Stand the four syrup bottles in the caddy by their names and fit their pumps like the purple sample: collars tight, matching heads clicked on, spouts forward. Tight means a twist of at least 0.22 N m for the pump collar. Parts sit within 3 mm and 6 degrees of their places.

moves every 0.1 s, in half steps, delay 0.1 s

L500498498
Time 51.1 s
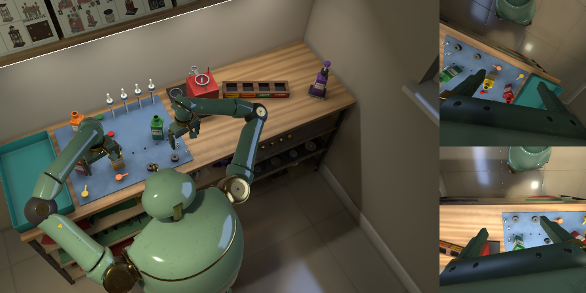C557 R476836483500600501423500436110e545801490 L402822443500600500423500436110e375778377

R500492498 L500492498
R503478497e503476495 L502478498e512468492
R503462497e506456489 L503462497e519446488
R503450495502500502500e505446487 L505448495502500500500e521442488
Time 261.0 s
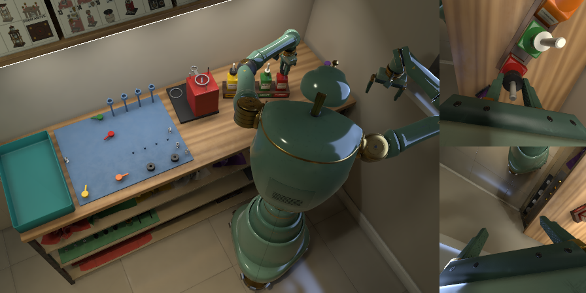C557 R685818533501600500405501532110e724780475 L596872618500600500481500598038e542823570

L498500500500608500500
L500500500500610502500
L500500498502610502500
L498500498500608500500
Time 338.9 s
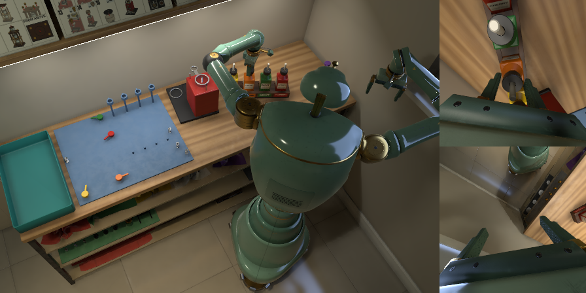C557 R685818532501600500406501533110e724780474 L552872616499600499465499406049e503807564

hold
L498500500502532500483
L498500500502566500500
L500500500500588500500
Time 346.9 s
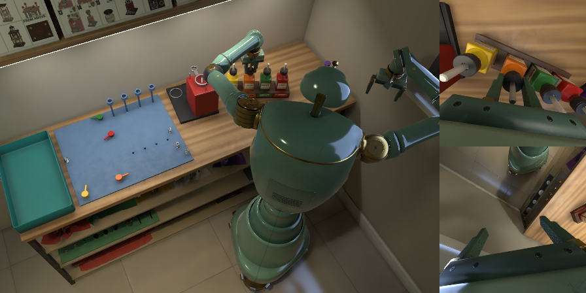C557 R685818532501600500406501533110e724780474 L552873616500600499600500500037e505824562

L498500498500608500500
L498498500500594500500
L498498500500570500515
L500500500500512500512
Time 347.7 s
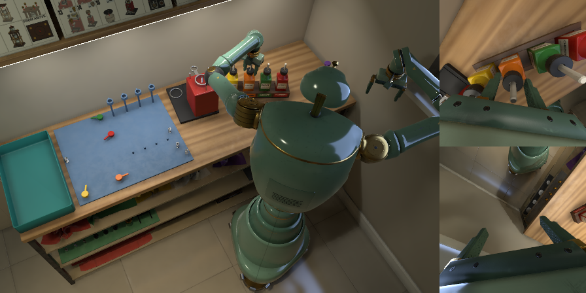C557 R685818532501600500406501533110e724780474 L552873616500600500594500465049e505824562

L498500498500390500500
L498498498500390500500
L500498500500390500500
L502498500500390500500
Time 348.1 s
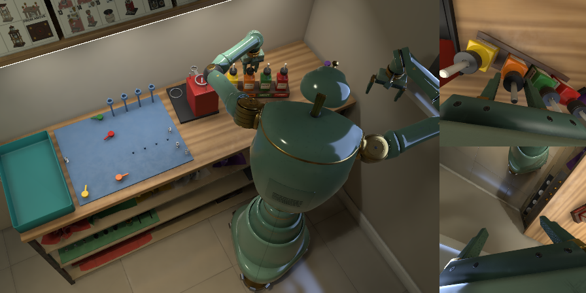C557 R685818532501600500406501533110e724780474 L552873616500600500583500556049e504821562

L500500498500390500500
L498498498500390500500
L498498500498390500500
L500498500500392500500
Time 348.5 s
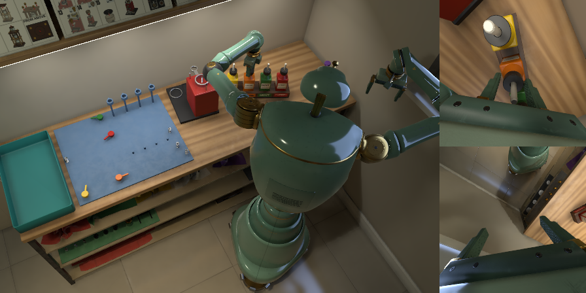C557 R685818532501600500406501533110e724780474 L552873616500600500513500599049e503818562

L500500498500390500500
L500498500500390500500
L500500500500390500500
L500500498500392500500
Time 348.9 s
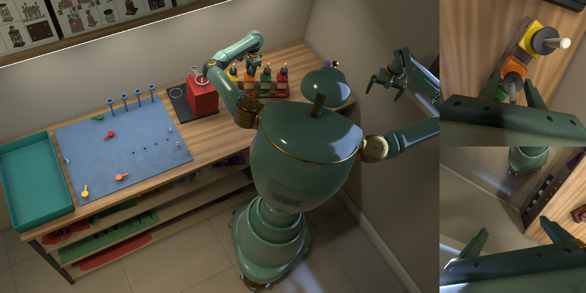C557 R685818532501600500406501533110e724780474 L552873616499600500434499575049e503815563

L498498498500390500500
L500498500500392498500
L500500500500392498500
L500498500500390500500
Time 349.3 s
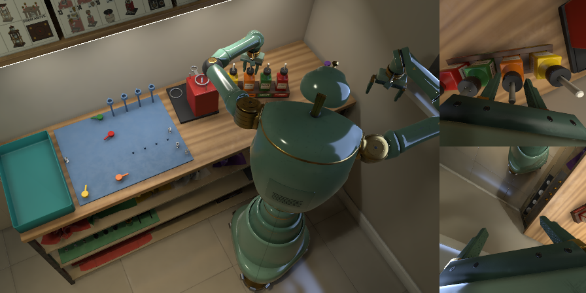C557 R685818532501600500406501533110e724780474 L552873616500600500400500501049e503813563

L500498498500390500500
L500498498500390500500
L498500498500394500500e500480502
L500498500500408498500
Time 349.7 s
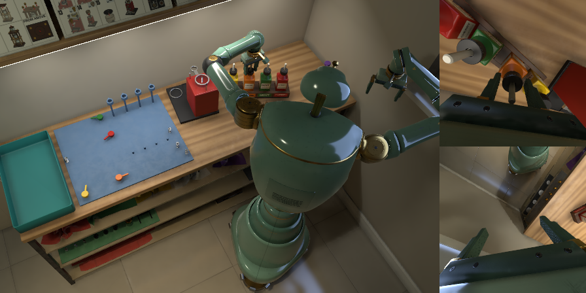C557 R685818532501600500406501533110e724780474 L552873616499600500426499433049e503809564

L500498500500426498500
L498498498500458500500
hold
L500500500
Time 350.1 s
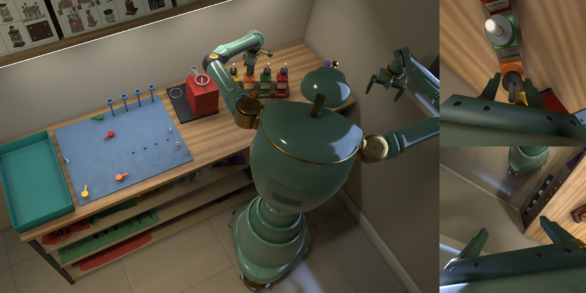C557 R685818532501600500406501533110e724780474 L552873616499600500463500407049e503808564

hold
L500500498500506500482
L500498498500530500500
L500498500500560500500
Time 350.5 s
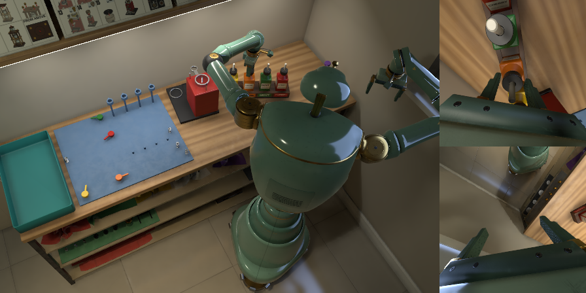C557 R685818532501600500406501533110e724780474 L552873616499600500458500409038e503808564

L500500500500586500500
L500500500500600500500
L500498498500606500492
L500498498500608500500
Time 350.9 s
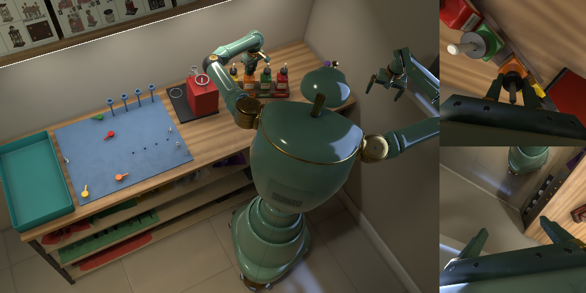C557 R685818532501600500406501533110e724780474 L552873616499600500406499465038e503811564

L500500498500608500500
L500500498500608500500
L500498498498606500500
L500500500498606500500
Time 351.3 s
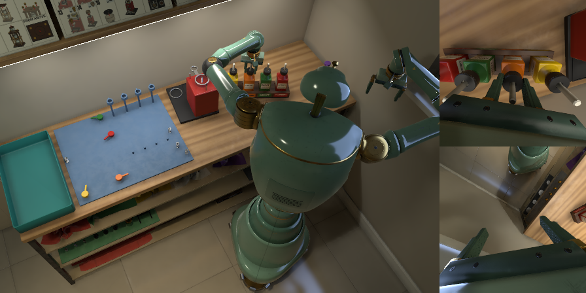C557 R685818532501600500406501533110e724780474 L552873616499600500411499546038e503814563

L500500498500606500500
L500498498500608500500
L500498498500608500500
L500500498498608500500
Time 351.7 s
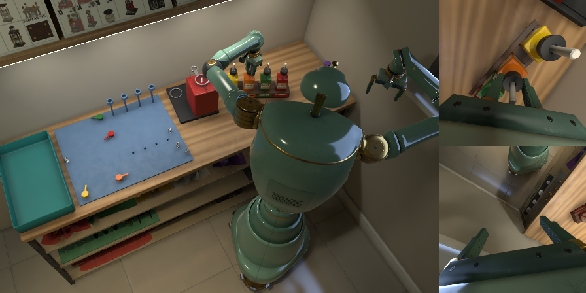C557 R685818532501600500406501533110e724780474 L552873616500600501473499596038e503817563

L500500498498608500500
L500500498500608500500
L498500498500606500500
L498498498500606500500
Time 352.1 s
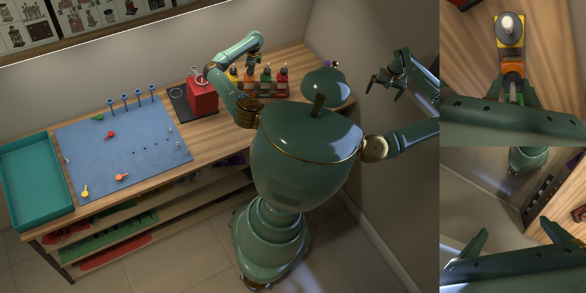C557 R685818532501600500406501533110e724780474 L552873616500600501553500585038e504820562

L498498498500608500500e504504501
L500498498500606502500
L500500498500608502500
L498500500500608500500
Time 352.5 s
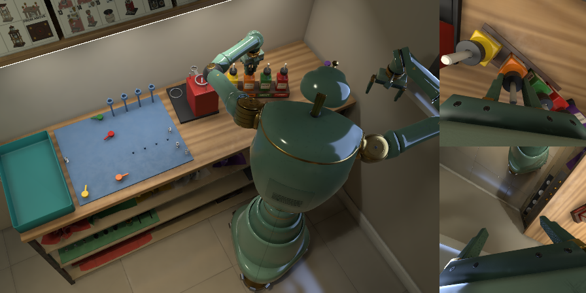C557 R685818532501600500406501533110e724780474 L553873616500600500598500518038e505822562

L498500500498606500500
L498498498500604502500
L500498500502588500500
L500500500500568500500
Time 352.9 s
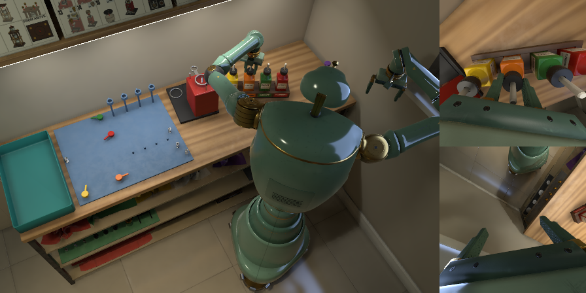C557 R685818532501600500406501533110e724780474 L552873616499600500585500447038e506825561

L500500498500550500500
L498500498500532500500
L498500498500518500500
L500500500500510500500
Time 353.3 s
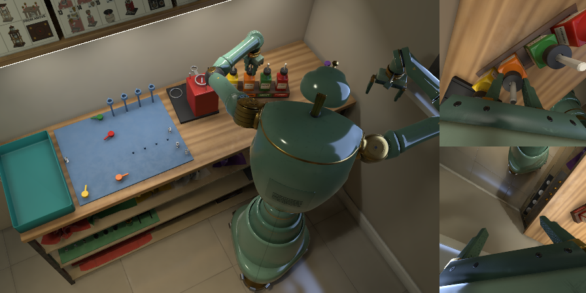C557 R685818532501600500406501533110e724780474 L552873616499600500569500428039e506826561

hold
L500500500500504500500
L500500500500504500500
L500500498500506500504
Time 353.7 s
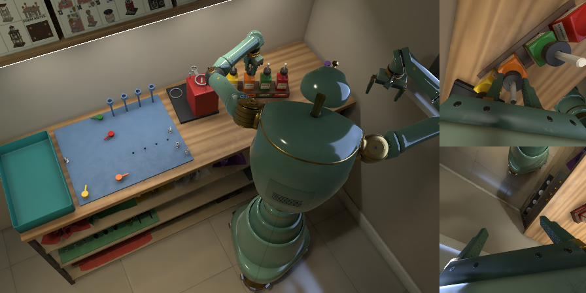C557 R685818532501600500406501533110e724780474 L552873616499600500566500425038e506826561

L500500498500506500500
L500498500500504500500
hold
L500500500500502500500
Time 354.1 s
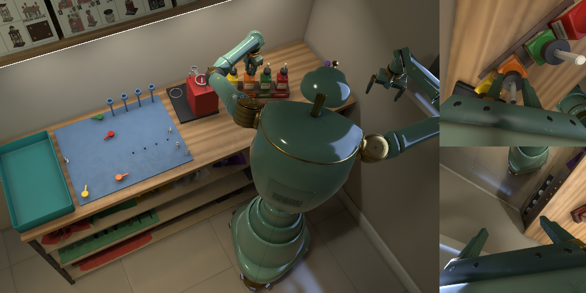C557 R685818532501600500406501533110e724780474 L552873616499600499564500423038e506826561

hold
hold
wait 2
L500500498500508498500
L500500498500514498500
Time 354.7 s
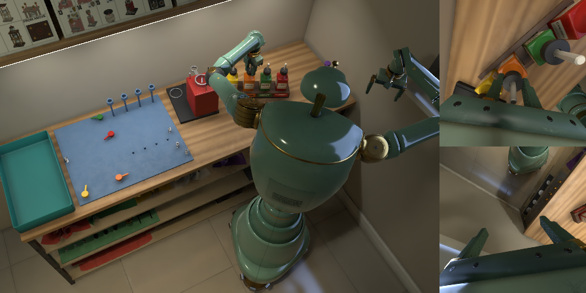C557 R685818532501600500406501533110e724780474 L552873616500600500561500421038e506826561

L500498500500514500500
L500498500500510500500
L500498500500506500500
hold
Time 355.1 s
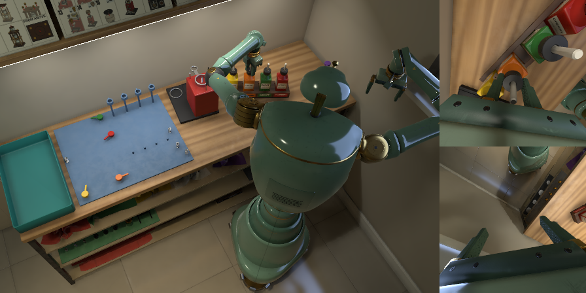C557 R685818532501600500406501533110e724780474 L552873616499600500557500418037e506827561

L500498498500504500500
hold
L500498498500504500515
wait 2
L500500500
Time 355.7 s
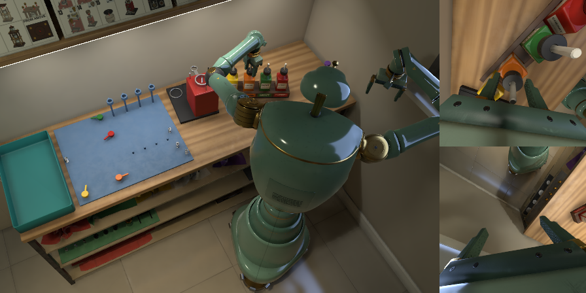C557 R685818532501600500406501533110e724780474 L552873616499600500556500417052e506827561

hold
hold
hold
L498478500
L498454500
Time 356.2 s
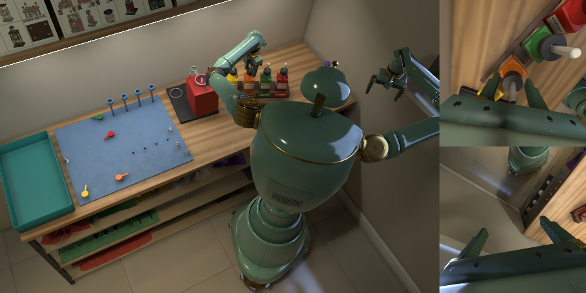C557 R685818532501600500406501533110e724780474 L552871616499600500555500417052e506826561

L500432498
L499416496500498500503
L486400489500490500500
L471396475500482500492
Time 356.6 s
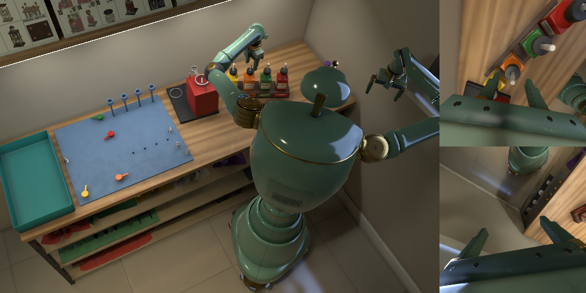C557 R685818532501600500406501533110e724780474 L551853615500600500558500419055e504816563

L443420451500476500500
L419452429498472500497
L407472418498468500500
L404482416498466500496
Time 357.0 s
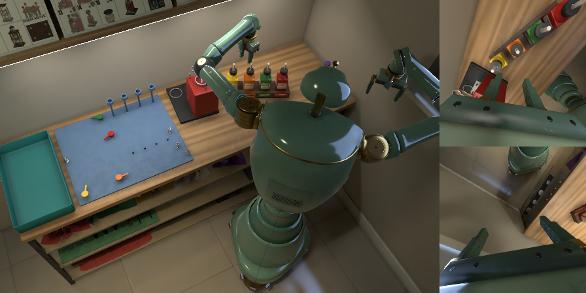C557 R685818532501600500406501533110e724780474 L538841603500600501572501430044e486806552

L406484416498466500500
L408484416496464499496
L407486418496462501500
L409486421498462502500
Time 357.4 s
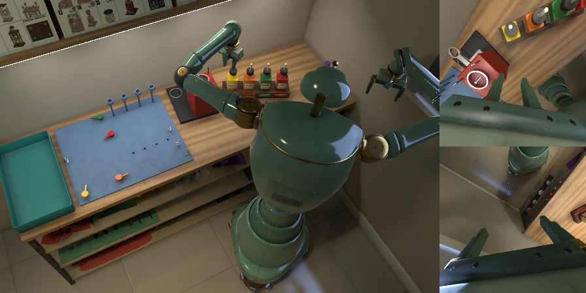C557 R685818532501600500406501533110e724780474 L515837583500600501589500455036e469802531

L410488423498462500500
L412494426498462500500
L411506427498462502500e474490386
L411518431498464502500e483498388
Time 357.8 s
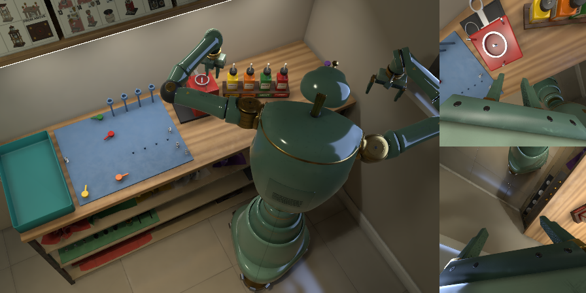C557 R685818532501600500406501533110e724780474 L498836569500600501598500479036e461798506

L412534436500462500500e493506392
L412548442500462500500e499510400
L416566451500464500500e505524421
L423580461500464502500e507532438
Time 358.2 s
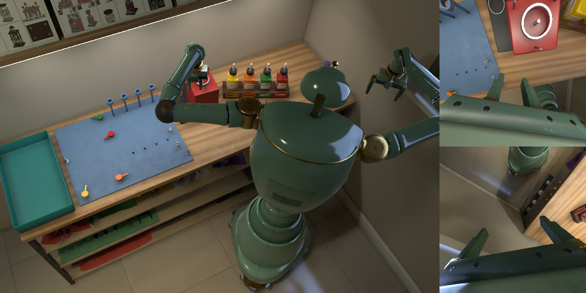C557 R685818532501600500406501533110e724780474 L477847554500600500599500511036e460801484

L431592471500464502500e508536455
L434602475500464502500e508538465
L437606478500466500500e507540475
L439606481502468500500e508544483
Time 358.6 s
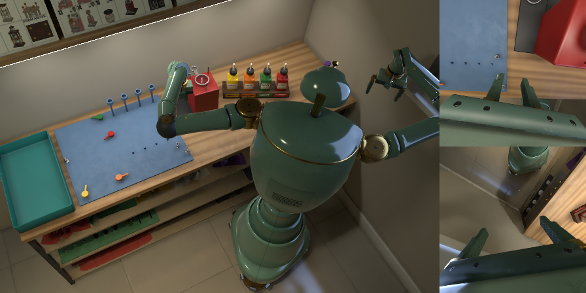C557 R685818532501600500406501533110e724780474 L462869548501600499593500537036e462810476

L444604484502472502500e506544493
Re500500500 L452596487502476502500e506542499
L469578491502482502500e505534503
L486554497502488502500e503522507
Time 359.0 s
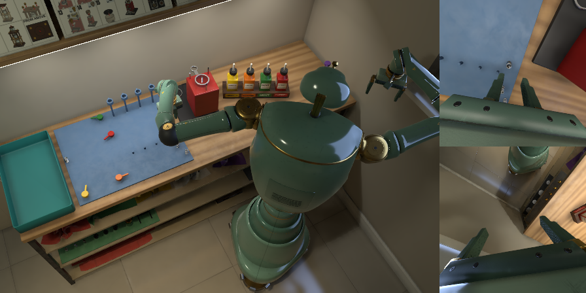C557 R685818532501600500406501533110e724780474 L452889545501600500585500553036e463818476

L496528499e503516503
L498508500e502508500
hold
hold
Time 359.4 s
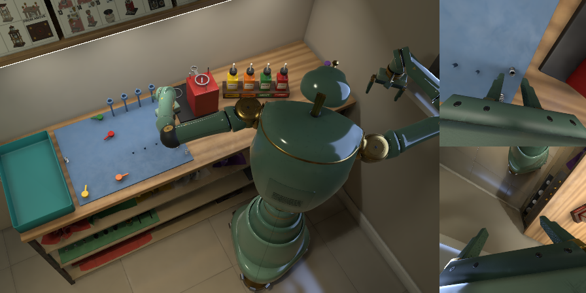C557 R685818532501600500406501533110e724780474 L451895544500600500583500556036e464820476

hold
hold
L500510500
L502524500
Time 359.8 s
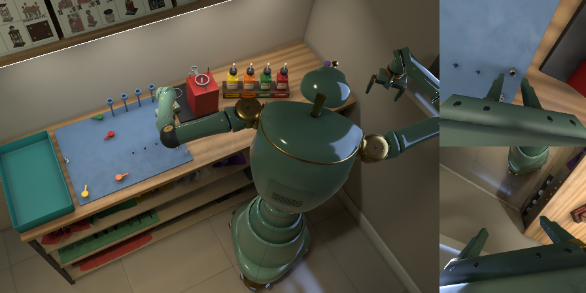C557 R685818532501600500406501533110e724780474 L451896544500600500583500556036e464821476

L502540502
L500550500500500500495e504524511
L500546498e505522507
L500534498e503514507
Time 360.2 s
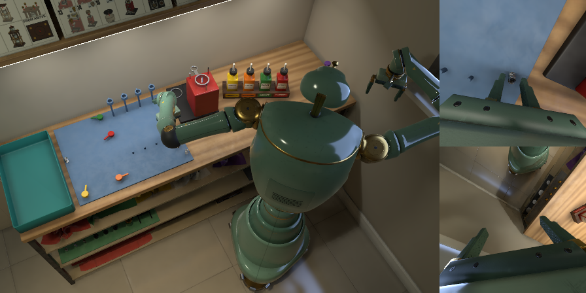C557 R685818532501600500406501533110e724780474 L452906545500600500583500555031e464825478

L500518500e504512501
Le502506500
hold
L500498500500500500490
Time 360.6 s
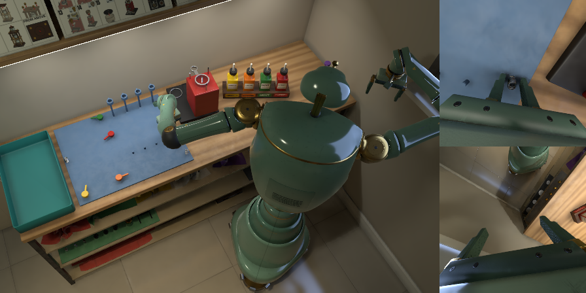C557 R685818532501600500406501533110e724780474 L452908545500600500583500556031e464826479

hold
L500500500
hold
hold
L500498498500500500479
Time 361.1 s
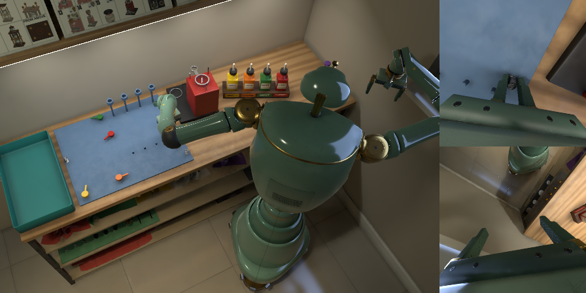C557 R685818532501600500406501533110e724780474 L452908545500600500583500556021e464826479

L500500498
hold
hold
hold
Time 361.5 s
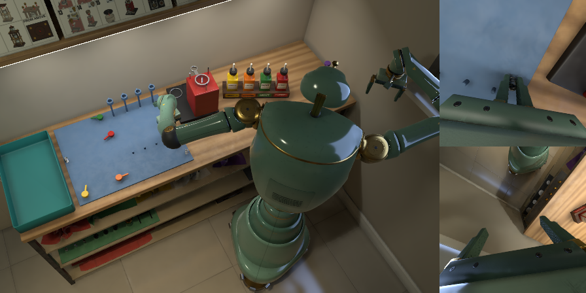C557 R685818532501600500406501533110e724780474 L452908545500600500583500556015e464826479

hold
hold
L502498500
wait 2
L500500500
hold
L500496500
L500476500
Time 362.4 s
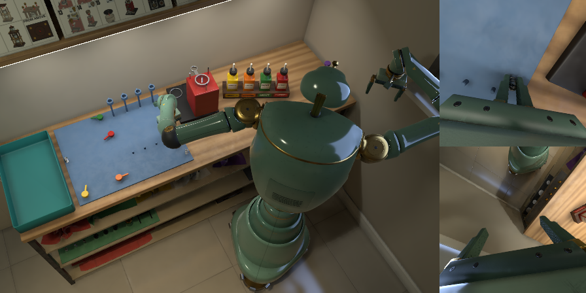C557 R685818532501600500406501533110e724780474 L452908545500600500583500555015e464826479

L502452500
L506428499e495470485
L514408501e496466483
L526400504e494460490
